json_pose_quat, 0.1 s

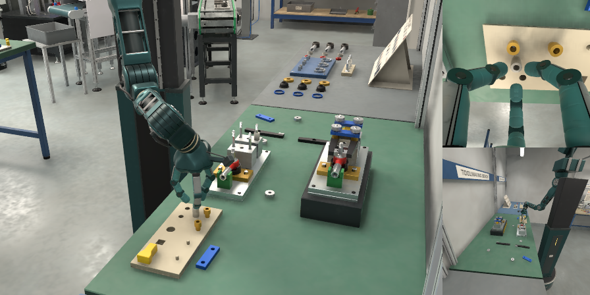R 375 260 66, 0 0 -100, 80 -60 0, 27, tips 0 -22 152, 19 11 153, -19 11 152. Base. Camera 1375 529 699, -89 -18 -43, -19 98 -2
{"arm": {"position": [0.375, 0.260, 0.066], "rotation": [0.001, 0.895, 0.445, 0.001], "gripper": 0.027, "thumb": [0.000, -0.022, 0.152], "index": [0.019, 0.011, 0.153], "middle": [-0.019, 0.011, 0.152]}, "base": [0.000, 0.000, 0.000]}

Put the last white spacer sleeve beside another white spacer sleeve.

{"arm": {"position": [0.375, 0.260, 0.058], "rotation": [0.001, 0.893, 0.449, 0.001]}}
